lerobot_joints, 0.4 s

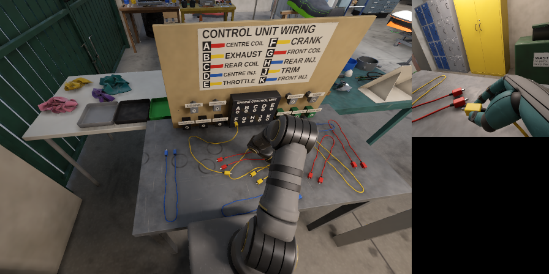R joints 29 50 10 103 110 -78 42, 347 -305 45, 11 -81 -57, -99 -14 0, 2, tips 12 30 103, 14 51 105, 5 38 53. Torso joints 587. Base. Head -8 49. Camera 17 147 706, 65 -9 -75, -14 -99 0
{"j1.pos": 28.6, "j2.pos": 50.0, "j3.pos": 10.3, "j4.pos": 103.2, "j5.pos": 109.6, "j6.pos": -78.1, "j7.pos": 41.9, "grip.pos": 2, "thumb_x.pos": 12.1, "thumb_y.pos": 30.0, "thumb_z.pos": 103.4, "index_x.pos": 14.4, "index_y.pos": 51.0, "index_z.pos": 105.0, "middle_x.pos": 5.4, "middle_y.pos": 37.7, "middle_z.pos": 52.8, "t1.pos": 586.6, "forward.pos": 0.0, "left.pos": 0.0, "turn_left.pos": 0.0, "pan.pos": -8.1, "tilt.pos": 49.0}

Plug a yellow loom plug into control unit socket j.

{"j1.pos": 28.9, "j2.pos": 55.7, "j3.pos": 8.9, "j4.pos": 101.6, "j5.pos": 109.9, "j6.pos": -76.7, "j7.pos": 46.2, "grip.pos": 0, "thumb_x.pos": 12.7, "thumb_y.pos": 30.7, "thumb_z.pos": 103.6, "index_x.pos": 14.4, "index_y.pos": 49.9, "index_z.pos": 105.0, "middle_x.pos": 5.4, "middle_y.pos": 37.3, "middle_z.pos": 53.0, "t1.pos": 586.6, "forward.pos": 0.0, "left.pos": 0.0, "turn_left.pos": 0.0, "pan.pos": -8.1, "tilt.pos": 49.0}
